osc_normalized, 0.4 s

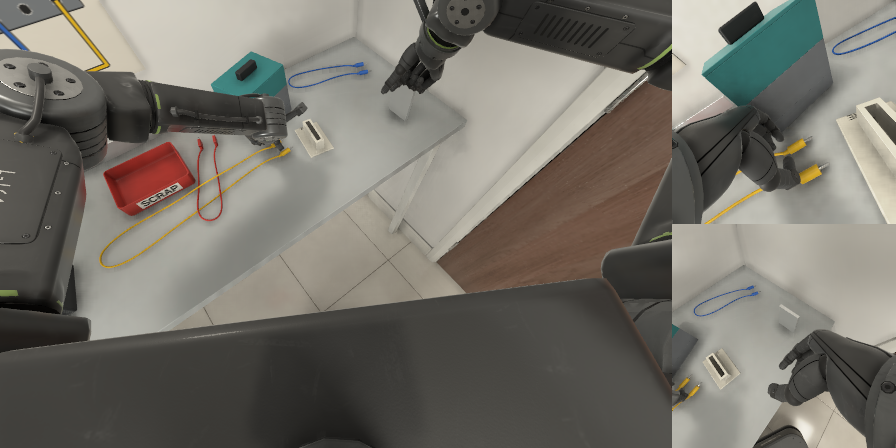R 542 -163 227, 3 59 -81, 64 -63 -43, 13, tips 13 21 104, 13 58 105, 6 36 62, -8 34 56, -18 33 50. L 625 96 24, 11 -15 -98, -79 -62 0, 14, tips 14 -21 91, 14 -58 92, 5 -37 62, -8 -34 55, -18 -33 50. Base. Head -7 64. Camera 116 -8 558, 43 -5 -90, -12 -99 0

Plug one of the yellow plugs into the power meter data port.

[-0.004, -0.006, 0.001, 0.000, 0.000, 0.000, 0.67, 0.000, 0.000, 0.000, 0.000, 0.000, 0.000, 0.000, 0.000, 0.000, 0.000, 0.000, 0.000, 0.000, 0.000, 0.000, 0.054, 0.001, -0.112, 0.000, 0.000, 0.000, 0.65, 0.000, 0.000, 0.000, 0.000, 0.000, 0.000, 0.000, 0.000, 0.000, 0.000, 0.000, 0.000, 0.000, 0.000, 0.000, 0.000, 0.000, 0.000, 0.000, 0.000]
